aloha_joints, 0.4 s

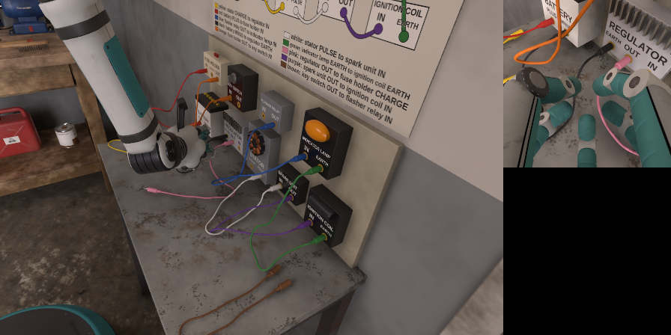R joints 33 53 111 106 58 -23, 628 -129 105, 75 48 -45, 6 -73 -68, 30, tips 0 -23 146, 22 -7 146, 14 19 146, -14 19 147, -22 -7 146. Torso joints 750. Base. Camera 216 -711 553, 59 55 -59, 71 -70 5
[0.583, 0.923, 1.941, 1.842, 1.006, -0.404, 0.19, 0.000, -0.023, 0.146, 0.022, -0.007, 0.146, 0.014, 0.019, 0.146, -0.014, 0.019, 0.147, -0.022, -0.007, 0.146, 0.750, 0.000, 0.000, 0.000]

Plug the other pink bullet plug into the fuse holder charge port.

[0.626, 0.941, 1.879, 1.590, 1.059, -0.490, 0.19, 0.000, -0.022, 0.146, 0.022, -0.007, 0.146, 0.014, 0.019, 0.146, -0.014, 0.019, 0.146, -0.022, -0.008, 0.146, 0.750, 0.000, 0.000, 0.000]
